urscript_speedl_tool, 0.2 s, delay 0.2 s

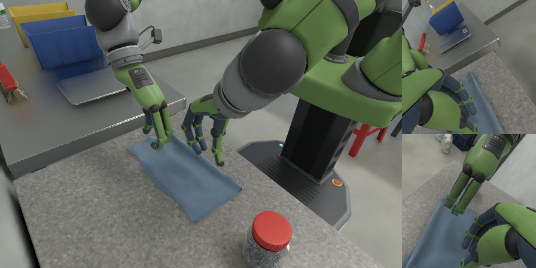R -91 360 429, -3 100 3, 59 4 -80, 37, tips 15 15 147, 23 67 144, 6 66 144. L 35 359 377, 3 100 -3, 70 -4 -71, 37, tips 15 -15 147, 23 -66 144, 6 -67 144. Camera 1238, 3 64 77, 100 -4 0

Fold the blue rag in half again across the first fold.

speedl(in_tool([0.003, 0.003, -0.004, -0.01, 0.00, -0.03]), a=5) # right
rq_move(175) # right
set_thumb([0.000, 0.000, 0.000]) # right
set_index([0.000, 0.000, 0.000]) # right
set_middle([0.000, 0.000, 0.000]) # right
speedl(in_tool([0.000, 0.000, 0.000, 0.00, 0.00, 0.00]), a=5) # left
rq_move(176) # left
set_thumb([0.000, 0.000, 0.000]) # left
set_index([0.000, 0.000, 0.000]) # left
set_middle([0.000, 0.000, 0.000]) # left
